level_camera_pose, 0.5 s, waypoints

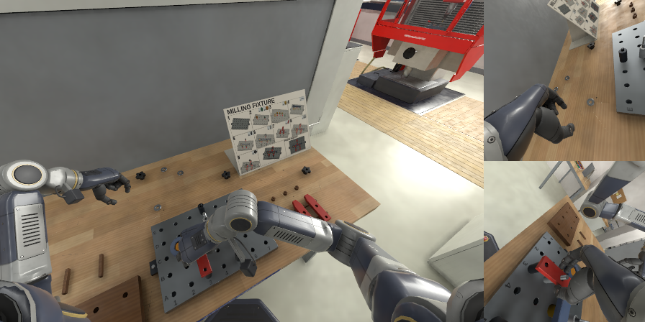R -121 541 162, -13 97 21, -89 -2 -46, 33, tips 15 21 124, 24 68 125, 7 68 126, -10 43 56, -22 41 51. L -397 493 322, 0 100 0, -44 0 -90, 20, tips 15 -22 124, 15 -71 126, 6 -43 74, -10 -40 66, -21 -39 59. Base. Head 0 46. Camera 1480, 0 72 70, 100 0 0
R470635291487597521411498454033t500500500i500500500m500500500r500500500l500500500 L401623330500600500456500410020t500500500i500500500m500500500r500500500l500500500 B500500500 E500500

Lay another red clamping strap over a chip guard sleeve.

R480626292487597521411498454041t500497500i500506500m500507500r500496507l501497508 Ll499500500
